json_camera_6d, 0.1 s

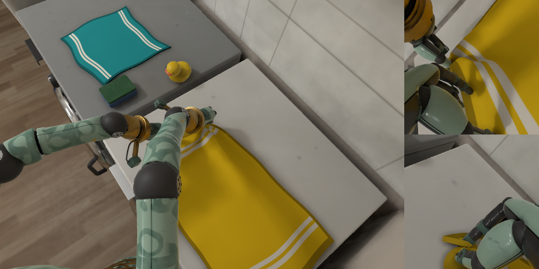R -1 -28 788, -10 37 92, 82 -50 29, 1, tips 13 23 104, 15 34 102, 5 38 53. L -102 31 752, -1 49 87, -85 45 -27, 40, tips 13 -4 105, 13 -75 105, 5 -37 62. Camera 710, 6 -44 -90
{"right": {"position": [-0.001, -0.028, 0.788], "rotation": [-0.567, -0.785, 0.250, 0.818, -0.498, 0.288], "gripper": 0.001, "thumb": [0.013, 0.023, 0.104], "index": [0.015, 0.034, 0.102], "middle": [0.005, 0.038, 0.053]}, "left": {"position": [-0.102, 0.031, 0.752], "rotation": [0.521, 0.746, -0.414, -0.853, 0.448, -0.266], "gripper": 0.040, "thumb": [0.013, -0.004, 0.105], "index": [0.013, -0.075, 0.105], "middle": [0.005, -0.037, 0.062]}}

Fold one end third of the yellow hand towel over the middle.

{"right": {"position": [-0.001, -0.027, 0.789], "rotation": [-0.567, -0.785, 0.250, 0.817, -0.499, 0.288], "gripper": 0.000, "thumb": [0.017, 0.057, 0.087], "index": [0.023, 0.007, 0.080], "middle": [0.005, 0.038, 0.053]}, "left": {"position": [-0.102, 0.032, 0.753], "rotation": [0.522, 0.747, -0.413, -0.853, 0.449, -0.267], "gripper": 0.045, "thumb": [0.013, 0.000, 0.105], "index": [0.013, -0.079, 0.105], "middle": [0.005, -0.037, 0.061]}}
